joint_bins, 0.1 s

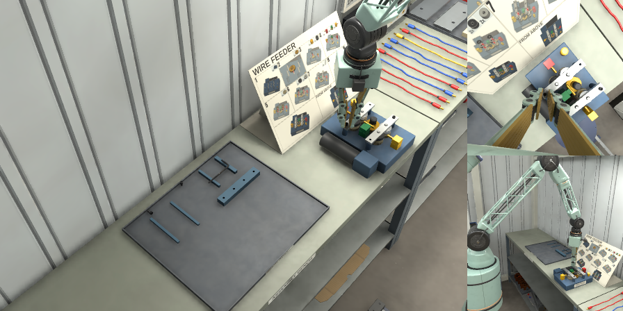R joints 13 40 116 0 24 37, 700 -151 893, 0 0 -100, -76 -65 0, 15. Torso joints 146. Base. Camera 122 929 2099, 46 -46 -76, -73 -69 -3

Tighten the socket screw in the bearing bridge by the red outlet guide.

128 128 128 128 128 97 21 128 128 128 128
